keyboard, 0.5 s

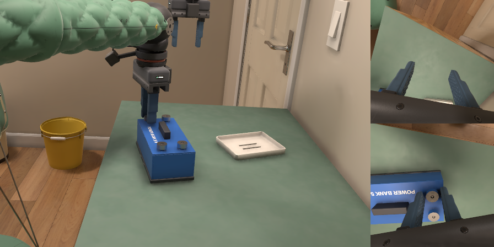R -62 332 858, -1 100 0, -42 0 91, 29. L 17 214 1151, -1 100 0, 96 1 28, 60. Camera 416, 3 38 93, 100 -7 0

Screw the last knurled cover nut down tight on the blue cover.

R> r1 q10
